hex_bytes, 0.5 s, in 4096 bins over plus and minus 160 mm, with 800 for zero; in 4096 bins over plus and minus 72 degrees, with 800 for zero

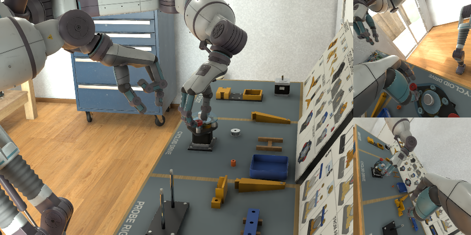R -81 433 1180, 29 95 -13, 85 -20 48, 11, tips 22 36 153, 23 81 155, 9 54 92. L 41 577 1427, 0 100 0, 69 0 72, 37, tips 24 -30 153, 33 -87 155, 9 -87 154. Base. Camera 691, -1 37 93, 100 4 0

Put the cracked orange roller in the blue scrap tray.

83F8B38887FE7FE7A6E6C8008008008008008008008008008CB8DD66F7E97E78459567F782C8018017E48047FA7E780D800800800
